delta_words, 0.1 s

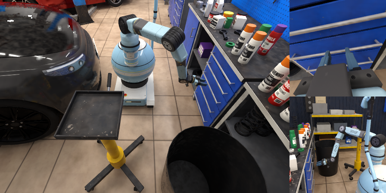R 568 846 905, 96 26 -1, -1 0 -100, 44. Camera 967, 1 76 65, 100 -1 0

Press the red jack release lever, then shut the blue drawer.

R left 31 up 13 tipaway 0 open 26
